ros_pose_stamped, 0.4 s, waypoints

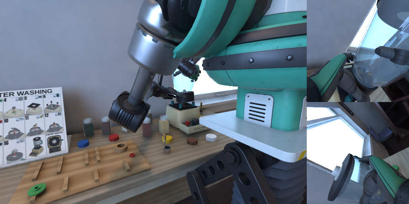R 510 -117 316, 100 -6 -7, -7 -99 -11, 96, tips -21 -15 111, 22 111 122, 4 112 122, -14 113 118, -31 107 101. L 522 -104 170, -24 -90 -37, -97 24 2, 96, tips 15 22 117, 21 -116 119, 4 -116 119, -13 -117 116, -28 -114 95. Base. Camera -214 372 343, 90 -36 -24, -38 -92 -3
right_pose: {position: {x: 0.5097, y: -0.1174, z: 0.3157}, orientation: {x: -0.729, y: 0.064, z: -0.681, w: 0.018}}
right_gripper: {position: 0.0960}
right_thumb: {thumb_x: -0.0210, thumb_y: -0.0150, thumb_z: 0.1110}
right_index: {index_x: 0.0217, index_y: 0.1111, index_z: 0.1217}
right_middle: {middle_x: 0.0036, middle_y: 0.1122, middle_z: 0.1218}
right_ring: {ring_x: -0.0136, ring_y: 0.1125, ring_z: 0.1182}
right_little: {little_x: -0.0310, little_y: 0.1069, little_z: 0.1007}
left_pose: {position: {x: 0.5218, y: -0.1040, z: 0.1701}, orientation: {x: 0.513, y: -0.648, z: 0.338, w: 0.450}}
left_gripper: {position: 0.0960}
left_thumb: {thumb_x: 0.0152, thumb_y: 0.0221, thumb_z: 0.1174}
left_index: {index_x: 0.0212, index_y: -0.1156, index_z: 0.1185}
left_middle: {middle_x: 0.0045, middle_y: -0.1164, middle_z: 0.1194}
left_ring: {ring_x: -0.0126, ring_y: -0.1169, ring_z: 0.1156}
left_little: {little_x: -0.0283, little_y: -0.1138, little_z: 0.0954}
base: {forward: 0.0000, left: 0.0000, turn_left: 0.000}

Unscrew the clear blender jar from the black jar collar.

right_pose: {position: {x: 0.5097, y: -0.1174, z: 0.3176}, orientation: {x: -0.728, y: 0.066, z: -0.682, w: 0.021}}
right_thumb: {thumb_x: -0.0193, thumb_y: 0.0127, thumb_z: 0.1155}
right_index: {index_x: 0.0212, index_y: 0.1066, index_z: 0.1242}
right_middle: {middle_x: 0.0044, middle_y: 0.1005, middle_z: 0.1235}
right_ring: {ring_x: -0.0128, ring_y: 0.0992, ring_z: 0.1216}
right_little: {little_x: -0.0315, little_y: 0.0978, little_z: 0.1060}
left_pose: {position: {x: 0.5135, y: -0.1135, z: 0.1701}, orientation: {x: 0.520, y: -0.616, z: 0.327, w: 0.493}}
left_thumb: {thumb_x: 0.0151, thumb_y: 0.0220, thumb_z: 0.1174}
left_index: {index_x: 0.0212, index_y: -0.1156, index_z: 0.1186}
left_ring: {ring_x: -0.0125, ring_y: -0.1171, ring_z: 0.1155}
left_little: {little_x: -0.0283, little_y: -0.1138, little_z: 0.0955}
base: {forward: 0.0003, left: 0.0000, turn_left: 0.000}
